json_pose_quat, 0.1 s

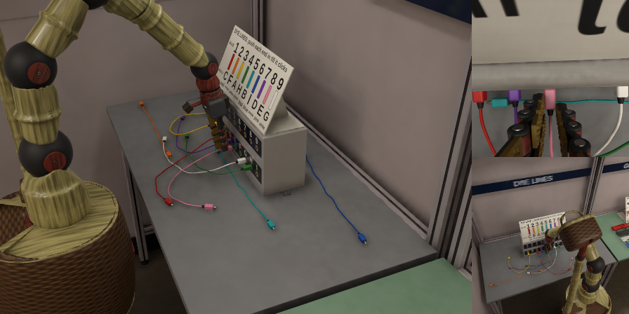R 551 141 926, 16 1 -99, 0 -100 -1, 13. Base. Camera 83 -1185 1737, 31 80 -52, 93 -38 -3
{"arm": {"position": [0.551, 0.141, 0.926], "rotation": [0.003, -0.997, 0.002, -0.082], "gripper": 0.013}, "base": [0.000, 0.000, 0.000]}

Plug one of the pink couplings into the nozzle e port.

{"arm": {"position": [0.559, 0.141, 0.925], "rotation": [0.003, -0.996, 0.002, -0.084], "gripper": 0.000}}
